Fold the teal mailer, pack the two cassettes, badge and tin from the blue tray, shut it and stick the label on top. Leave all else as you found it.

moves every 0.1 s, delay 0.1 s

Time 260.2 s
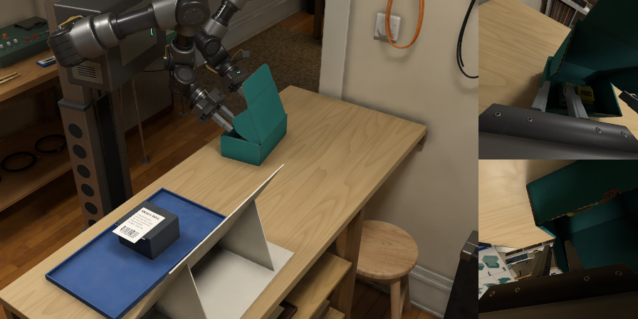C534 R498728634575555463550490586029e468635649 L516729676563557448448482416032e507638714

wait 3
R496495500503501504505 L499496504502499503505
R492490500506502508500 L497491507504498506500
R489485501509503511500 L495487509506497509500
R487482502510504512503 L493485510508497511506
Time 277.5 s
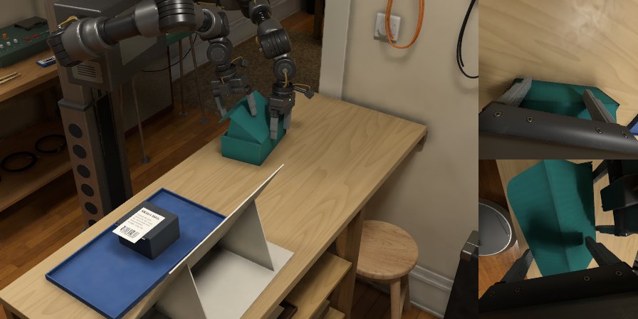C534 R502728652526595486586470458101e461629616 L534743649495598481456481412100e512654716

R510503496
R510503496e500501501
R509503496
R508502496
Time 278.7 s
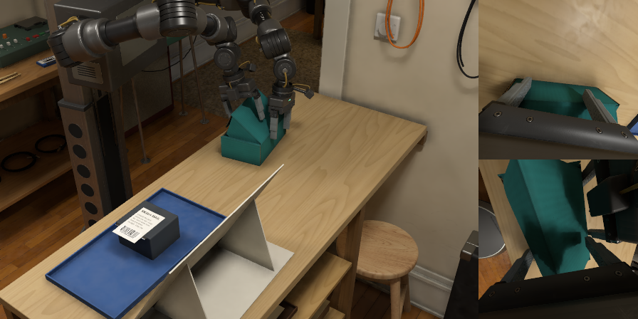C534 R506729650527595487586470458101e461629615 L534743649495598481457481412100e512654716

R488490505501500503500
R488489505502500504500
R489489505503500505500
R491488504503500506500 L499500500
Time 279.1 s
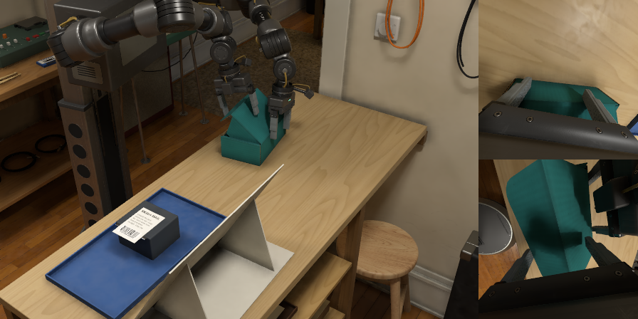C534 R502725652523597489587475458101e459626614 L534743649495598481457481412100e512654716

R492488504503500507500
R493489503502500507500
R494491503502500505500
hold
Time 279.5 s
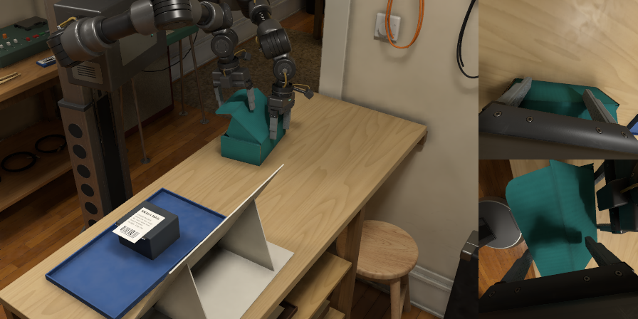C534 R499721653514599493589484457101e458624613 L533743649495598481457481412100e512654716

hold
hold
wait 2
R500495500
R499490501499500499496
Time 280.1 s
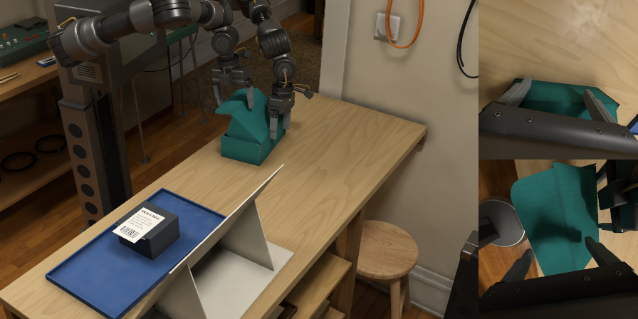C534 R498720654513599493589486457101e458624613 L533743649495598481457481412100e512654716

R499487501499500497500
R499488501498500495488
R500490500498500494500e495487504
R499493500497500493489
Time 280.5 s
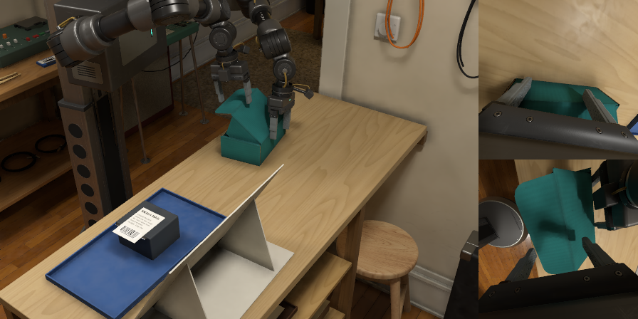C534 R498715654517598491588481457086e456619614 L533743649495598481457481412100e512654716

R500496500496500492500
R500498500496500492500
R501502499498500494500
R502506499499500497500
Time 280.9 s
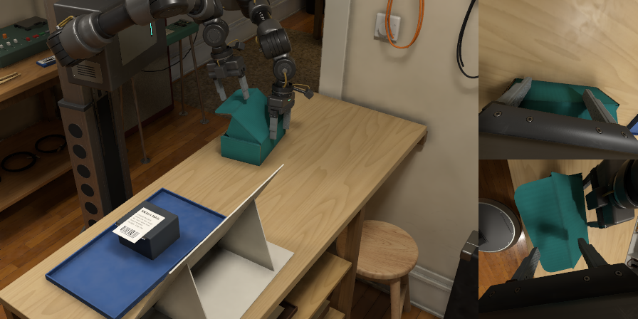C534 R498714654527595486586469458075e455617616 L533743649495598481457481412100e512654716

R502508499
R502508499499500500503
R502507499
R502507499
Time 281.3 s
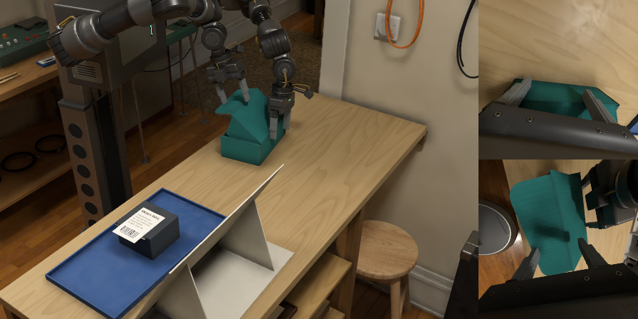C534 R499717653529595485585468459078e457619617 L533743649495598481457481412100e512654716

R502506499500500500494
R502507499
R503507498
R504506498
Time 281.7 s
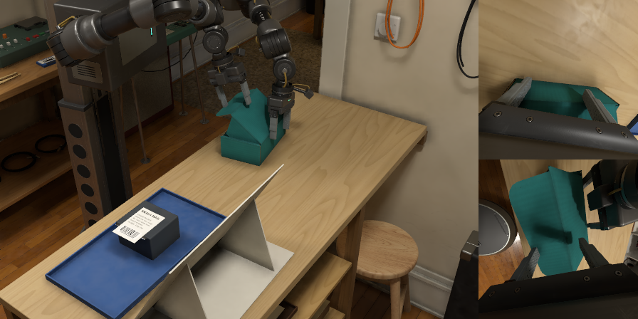C534 R500719653529595485585468459072e458622616 L533743649495598481457481412100e512654716

R504505498
R504505499500500499500
R504506498
R504506498
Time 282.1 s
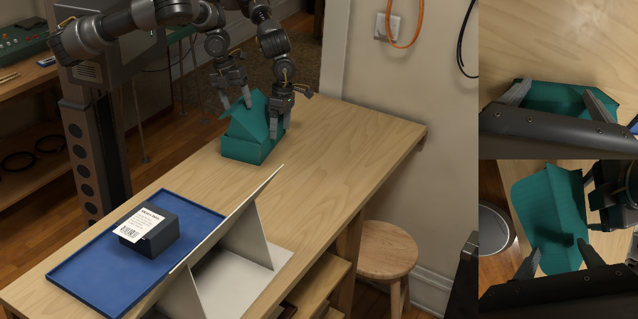C534 R501722652529595485585468459072e459623616 L533743649495598481457481412100e512654716

R505505498
R505504498
hold
hold
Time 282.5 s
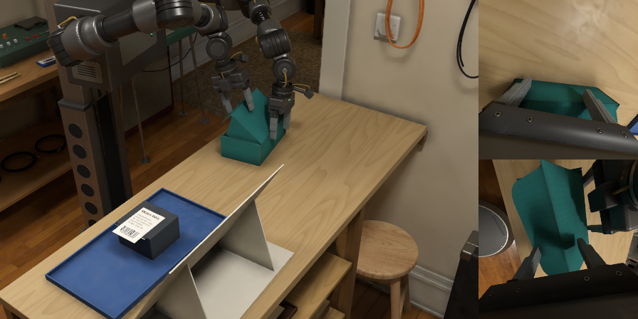C534 R503724652529595486585468459072e460625616 L534743649495598481457481412100e512654716

R501500500
hold
hold
hold
R503502499
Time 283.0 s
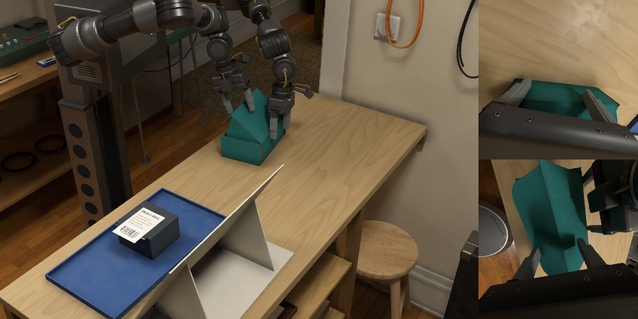C534 R503724651529595485585468459072e460625616 L534743649495598481457481412100e512654716

R505503498
R507504497
R507504497
R506505497
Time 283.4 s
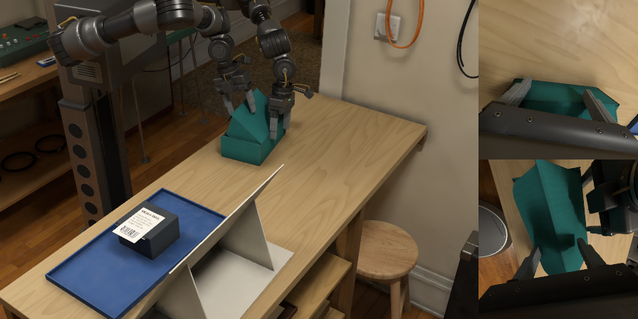C534 R505725651529595486585468459072e460627615 L534743649495598481457481412100e512654716

R504505498
R503505498
R502505498
hold
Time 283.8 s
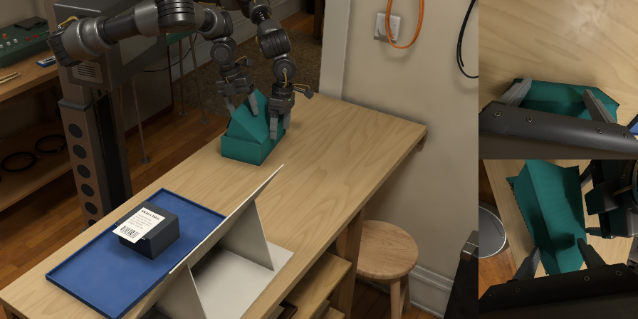C534 R506727650529595486585468459072e461628615 L534743649495598481457481412100e512654716

hold
hold
R500502500
R500504500
R500506500
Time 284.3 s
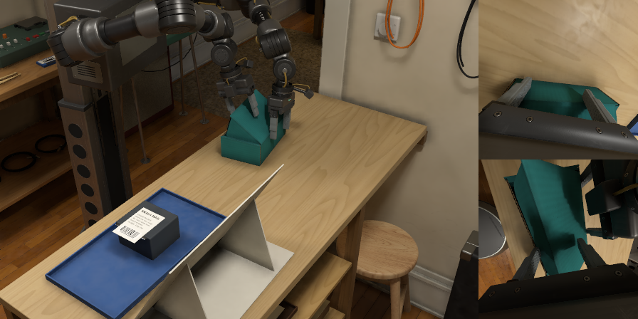C534 R506728650529595486585468459072e461629615 L534743649495598481457481412100e512654716

R501506500
R501506500
R500505500
R499505500
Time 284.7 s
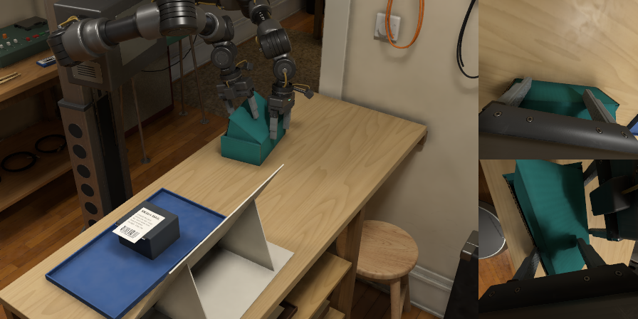C534 R506730650529595486585468459072e462631615 L534743649495598481457481412100e512654716

R499505500
R499505500
R499504500
R499503500
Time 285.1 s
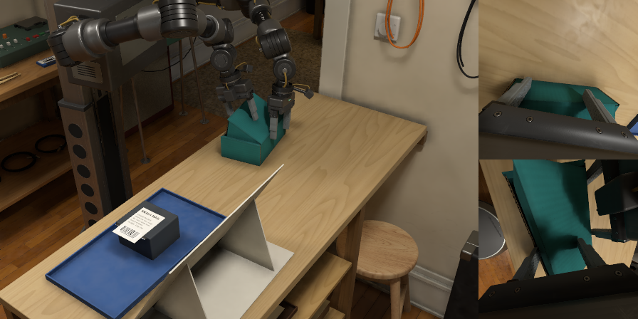C534 R505732650529595486585468459072e462632615 L534743649495598481457481412100e512654716

hold
hold
hold
R499501500501500503500
R497501501503500506500
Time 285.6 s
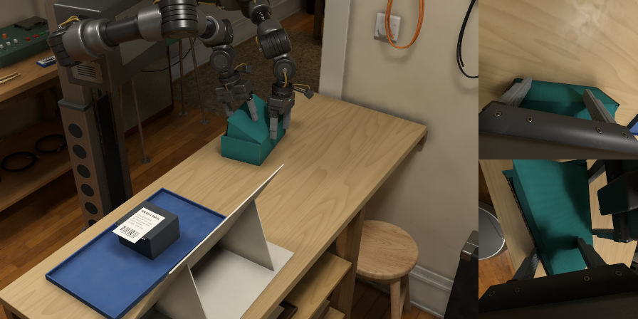C534 R505732650529595485585467459073e462632615 L534743649495598481457481412100e512654716

R496501502503500507500e499499497
R495501502503500507500
R494501503502500506500
R492501504502500504500
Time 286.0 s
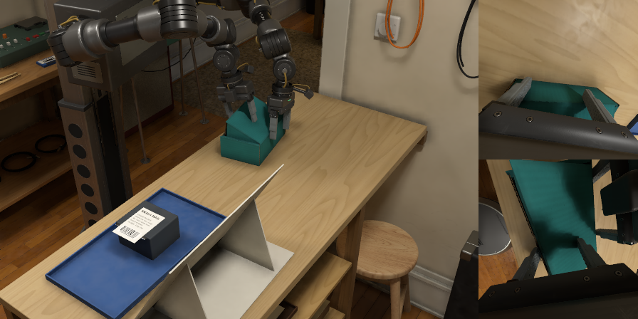C534 R504732651521597489587476458072e462632614 L533743649495598481457481412100e512654716

R492502504502500503500
R492502504
R491503505501500502500
R490504505501500502500
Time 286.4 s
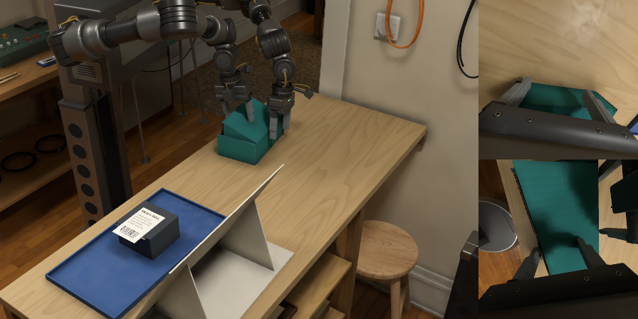C534 R501733652518598491588480457072e462632614 L533743649495598481457481412100e512654716

R489505505501500502500
R490505504
R492506503500500501500
R493507503
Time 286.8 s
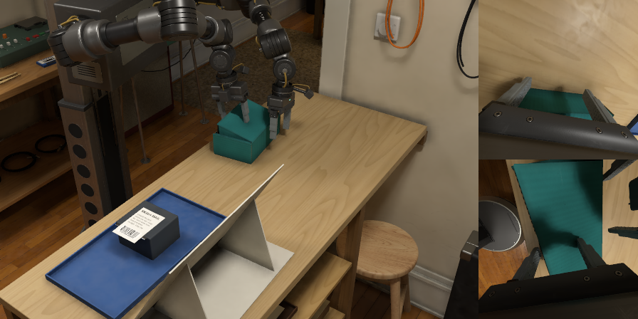C534 R497734654517598492588482457072e462634614 L533743649495598481457481412100e512654716

R493507503
R494507503
hold
R498503501
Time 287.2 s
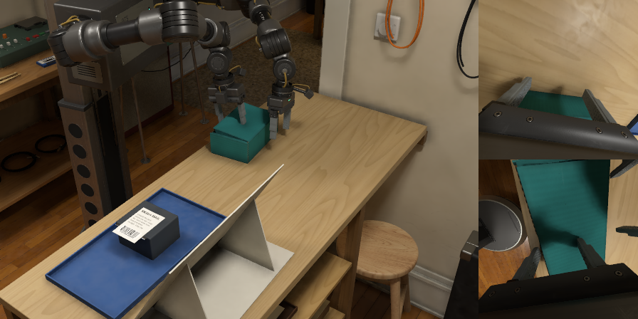C534 R495737655516598492588482457072e463635614 L533743649495598481457481412100e512654716

hold
hold
R500502500
R500503500
R500504500
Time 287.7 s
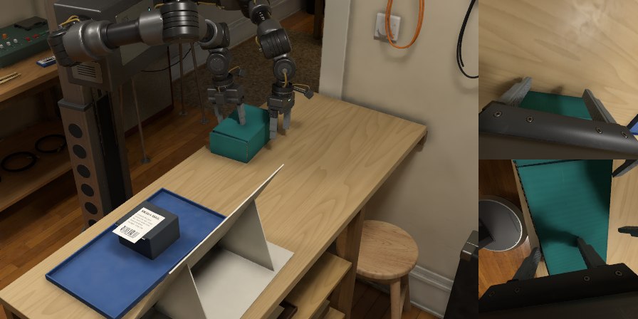C534 R495737655516598492588482457072e463636614 L533743649495598481457481412100e512654716

R500503499
R500503500
hold
R500502500
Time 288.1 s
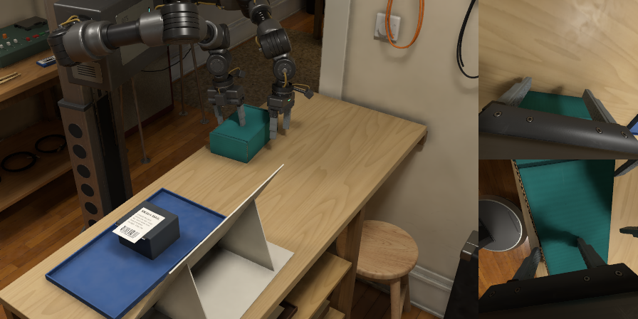C534 R495738655516598492588482457072e464636614 L533743649495598481457481412100e512654716

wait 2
R500499499
R500497499
R500493500
R500489500e496489501
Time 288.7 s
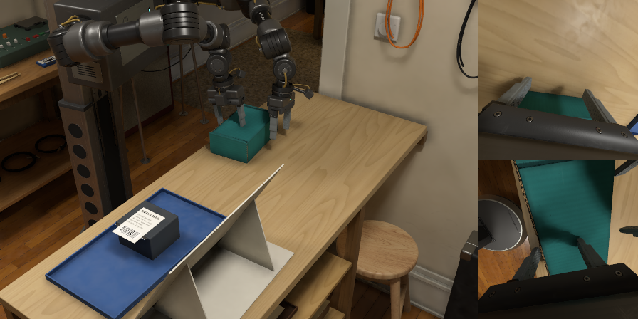C534 R495737655516598492588482457072e463636614 L534743649495598481457481412100e512654716

R499485499
R498483498
R497482496
R497484494
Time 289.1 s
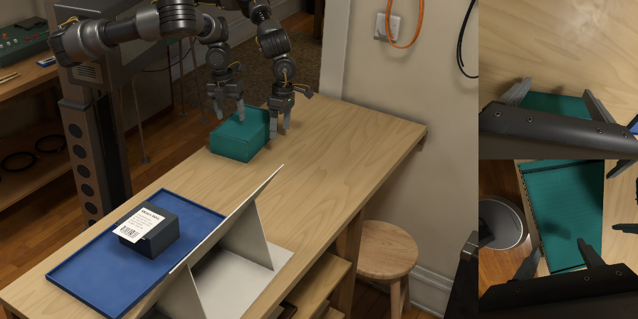C534 R494731655516598492588482457072e461630613 L533743649495598481457481412100e512654716

R498489495
hold
hold
hold
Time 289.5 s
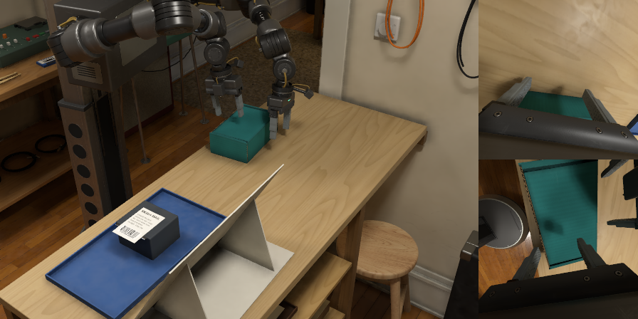C534 R493728653516598492588482457072e459628612 L533743649495598481457481412100e512654716

R500500500
R500499497500500500503
R499496486500499499500
R498493472499498498495
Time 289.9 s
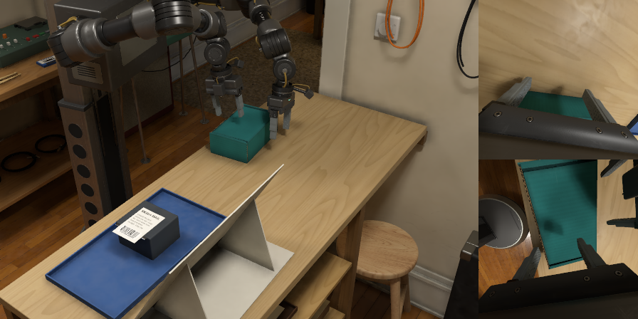C534 R493728651516598492589482457072e458628610 L534743649495598481457481412100e512654716

R497490459499497496500
R497489452498497495492e476489462
R496488448498497495500
R494488447498497495497
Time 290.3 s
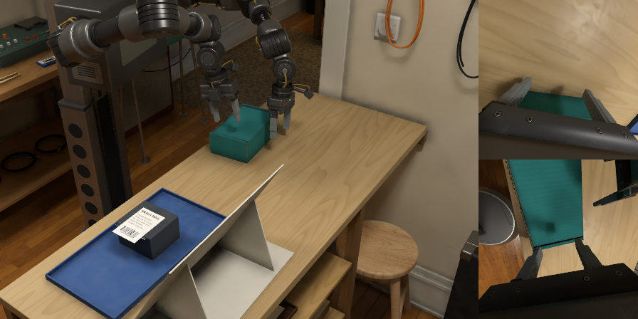C534 R491723633523597490589475462064e449624595 L533743649495598481456481412100e512654716

R492489447498496495500e465495456
R489491446498496494497
R486492447498496493500
R483494448498497493497e454504458
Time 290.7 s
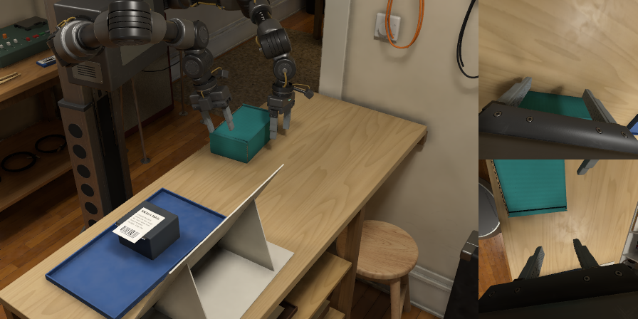C534 R487719612531594489589467467058e432624577 L534743649495598481457481412100e512654716

R481496450497497493500
R479499452497497492497e447523456
R477501454498496492500
R475501453498497492497
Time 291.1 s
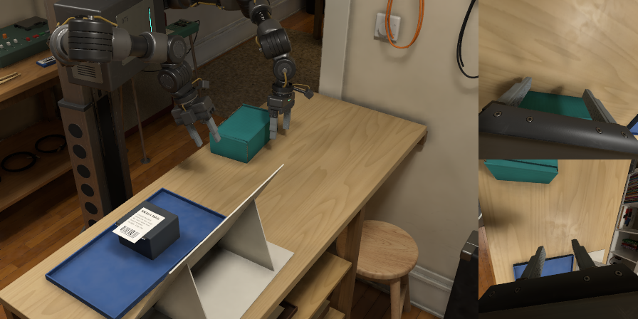C534 R477719592542590488586457473052e409631561 L534743649495598481457481412100e512654716

R475500452498497492500
R476499453498497491497
R477499453498496491500
R476500452497496491497
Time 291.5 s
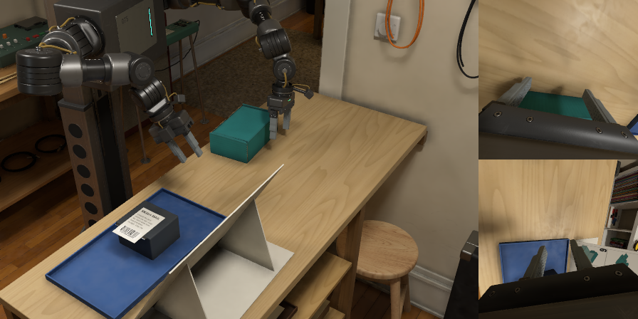C534 R467718573553584487581446479046e379645551 L533743649495598481457481412100e512654716

R474500453497497491500
R472500454498498491497
R470501456498498489500
R468502458497498488500
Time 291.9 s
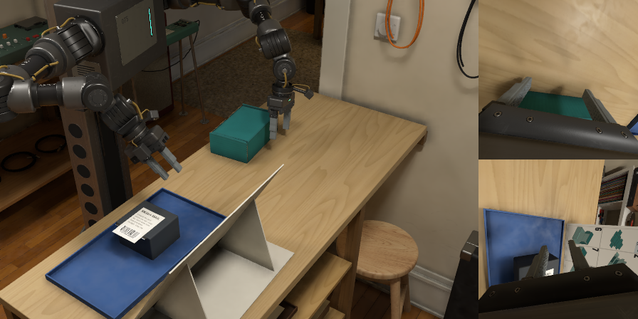C534 R455719555564576487574435484040e350661553 L533743649495598481457481412100e512654716

R465504460497499487500
R464505462497500486495
R461506464497501485500e443539535
R458506466496501484500
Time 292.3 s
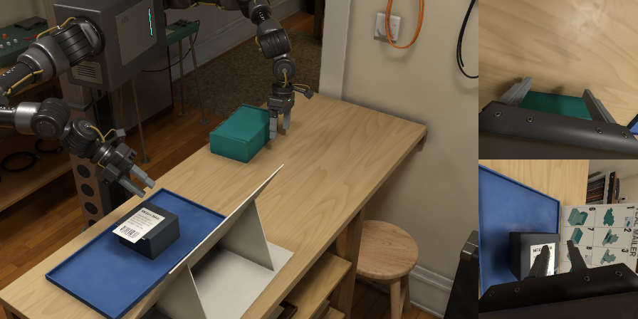C534 R440721540577562484561422487035e326677566 L533743649495598481457481412100e512654716

R458506470497502484500
R461505473497502485496e467531536
R467504476497502486500
R473503480498501488500
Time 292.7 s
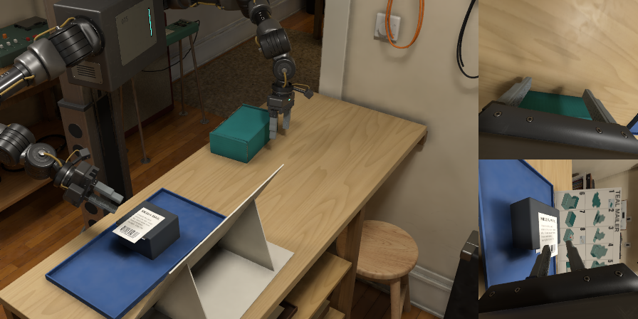C534 R423723529588544479543410491031e312689581 L533743649495598481457481412100e512654716

R479503484499501491500
R484502487499501494500
R491501493499500496500
R497500498
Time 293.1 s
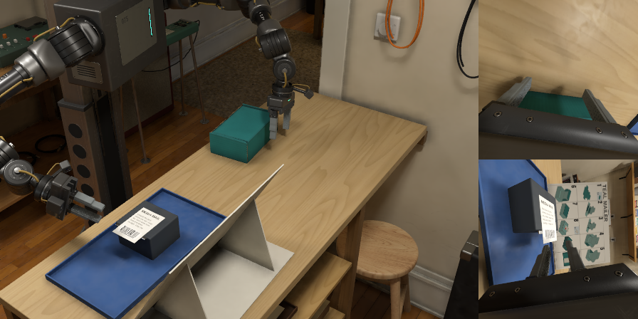C534 R416724524591534478534406492031e309693585 L533743649495598481457481412100e512654716

hold
hold
R500500500
R500500500500501500503
R501504500499501497500
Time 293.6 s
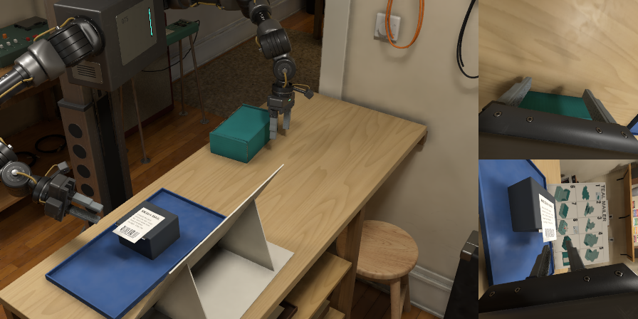C534 R416724524591534478533406492034e309693586 L533743649495598481457481412100e512654716

R502509500498500493494
R503513500498500489500
R503515500498500487500
R503515500498500487500
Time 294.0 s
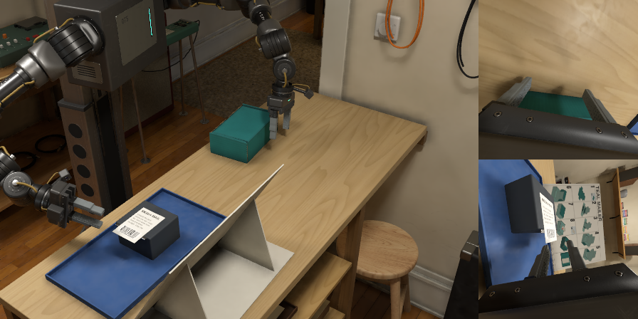C534 R417728523595521477520402495028e311702589 L533743649495598481456481412100e512654716

R503514500497500488500
R502512500497500489500
R501511500498500491500
R501509500499500493500
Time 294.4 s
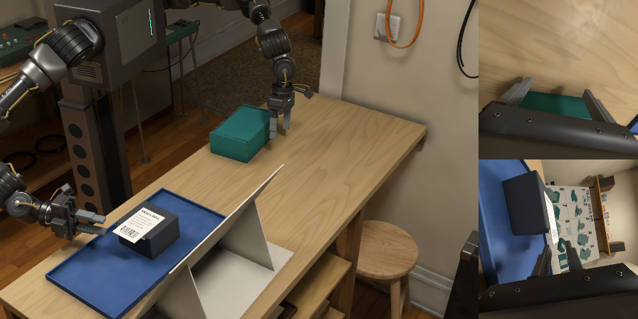C534 R418734523597505476505400499028e315712592 L533743649495598481457481412100e512654716

R501507501499500494503
R501504501
R500501500500500499496
R500499500
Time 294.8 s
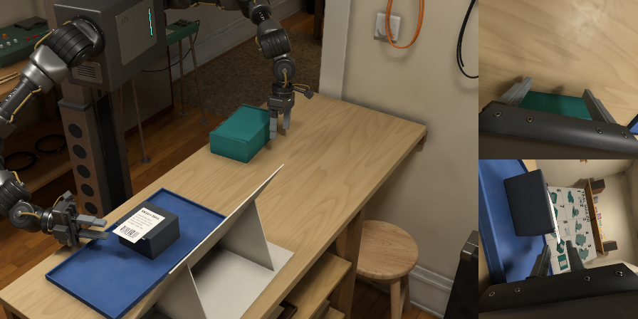C534 R418736523597500476500400500031e317715593 L533743649495598481457481412100e512654716

hold
hold
R500500500
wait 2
R504500499
R508500498500500500503
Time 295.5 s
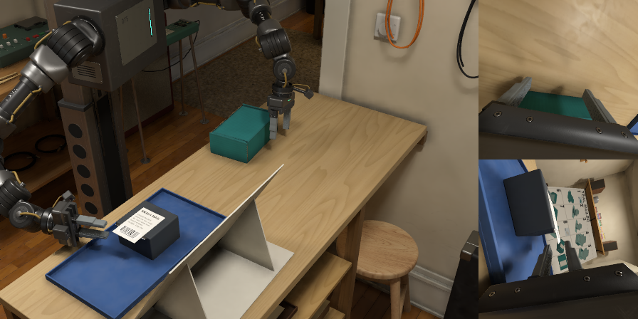C534 R418736523597500476500400500026e317715593 L533743649495598481457481412100e512654716

R511500497
R513500497500500500497e510506496
R514499497
R513500497
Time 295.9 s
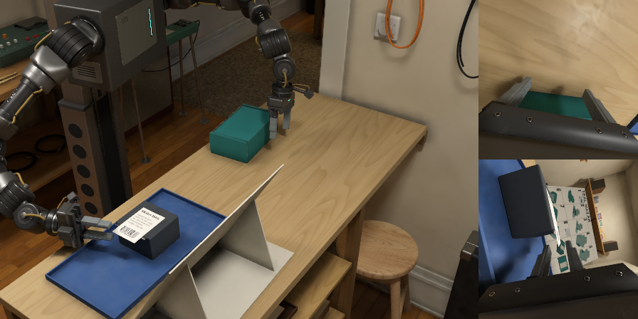C534 R423736522597500476500400500024e321717591 L533743649495598481457481412100e512654716

R512500498
R510500498e509506498
R508500498
R506500499
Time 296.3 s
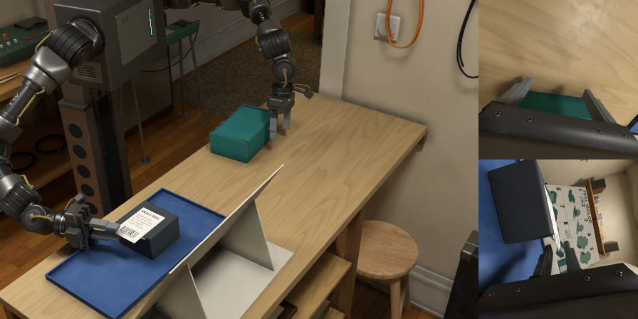C534 R428736520597500476500400500023e324719589 L533743649495598481457481412100e512654716

R504500500e504504500
hold
R500499500
R499499500500500500477
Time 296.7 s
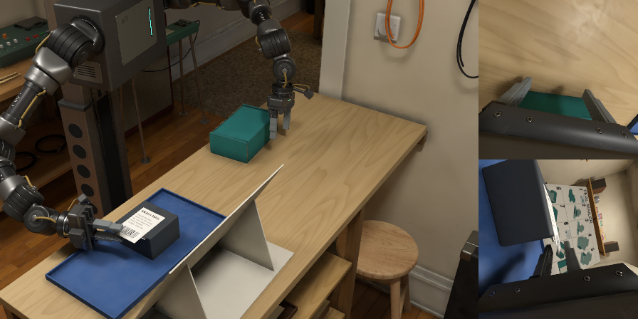C534 R429736520597500476500400500023e325720589 L533743649495598481457481412100e512654716

hold
R500500501
hold
hold
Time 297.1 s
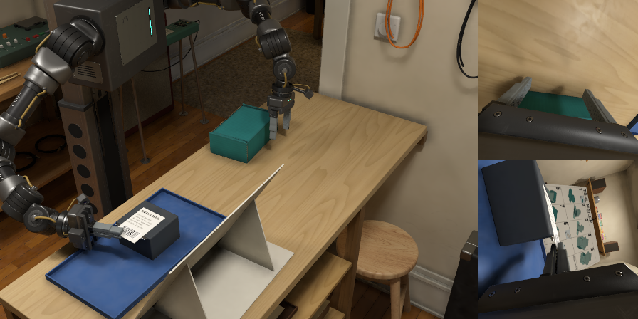C534 R429736520597500476500400500000e325720589 L533743649495598481457481412100e512654716

hold
R501499501499500501500
R501498500497500502500
R501496500496500503500
R501494501495500504500
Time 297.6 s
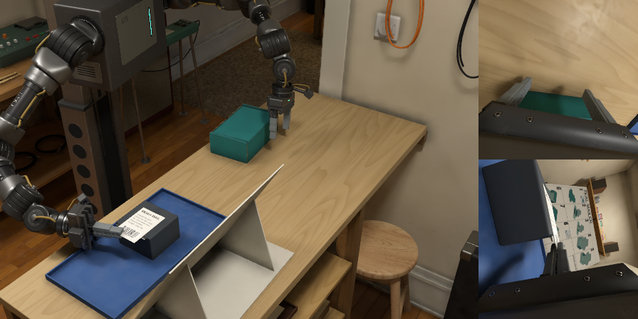C534 R429735520597501476501400502000e324719589 L533743649495598481456481412100e512654716

R501493501494500504500
R501493501494500504500
R501493501494500504500
R501492501494500504500
